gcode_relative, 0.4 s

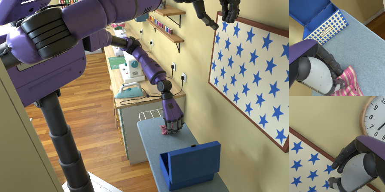R 789 507 1717, 37 37 -85, 60 60 53, 31, tips 26 54 218, 37 110 219, 7 110 219, -22 111 213, -48 114 191. L 523 531 907, 1 2 -100, -74 68 1, 10, tips 27 -62 218, 37 -100 220, 7 -96 220, -22 -100 213, -48 -100 191. Camera 1003 -496 1944, -47 70 -54, 85 52 -6

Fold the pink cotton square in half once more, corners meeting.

T1 G91 G1 X0.0 Y0.0 Z0.0 A0.0 B0.0 C0.0 S31.0
T2 G91 G1 X-3.2 Y4.1 Z0.6 A0.0 B0.0 C0.0 S0.0
T2 M100 (thumb) 0.1 -7.1 -0.1
T2 M100 (index) 0.1 6.5 0.8
T2 M100 (middle) 0.0 6.9 0.1
T2 M100 (ring) 0.0 6.4 0.1
T2 M100 (little) -0.1 6.5 0.1
